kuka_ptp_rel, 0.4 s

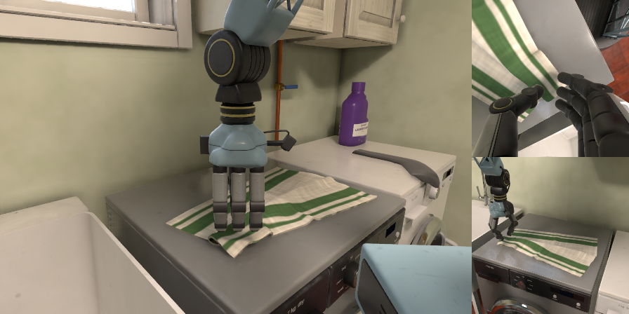R joints -50 17 3 128 -2 34 -131, 357 388 71, 1 0 -100, -100 -9 -1, 23, tips 0 -24 176, 30 22 178, 0 22 178, -30 22 178. Torso joints 449. Camera -134 364 326, 96 5 -28, 5 -100 0

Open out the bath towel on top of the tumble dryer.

PTP_REL {A1 -1.36, A2 6.66, A3 -2.25, A4 -10.59, A5 -0.67, A6 2.98, A7 1.23}
GRIP(22.7)
